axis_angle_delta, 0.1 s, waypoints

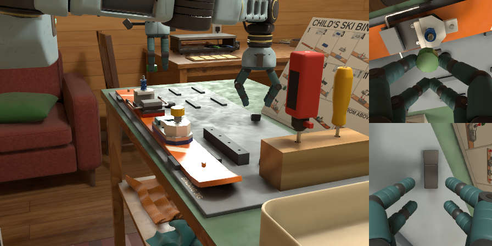R 597 -88 891, 0 0 -100, 89 -45 0, 38, tips 19 -27 131, 19 27 131, -19 27 131, -19 -27 131. L 395 104 960, 1 0 -100, 25 97 0, 22, tips 19 15 130, 19 -23 131, -19 -6 130, -19 4 130. Base. Camera 89 -955 1140, 32 90 -30, 94 -34 0

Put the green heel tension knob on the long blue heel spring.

right position: 0.1 0.0 0.1; rotation: 0.16 0.35 -0.92 0.5; index: 0.0 0.0 0.0; middle: 0.0 0.0 0.0; ring: 0.0 0.1 0.0
left position: -0.1 0.0 0.0; rotation: 0.27 0.91 0.30 0.3; gripper: 0.7; thumb: 0.0 -1.6 -0.7; index: 0.0 2.6 -1.1; middle: 0.0 2.3 -1.4; ring: 0.0 -2.3 -1.4
base: 0.0 0.0 0.0
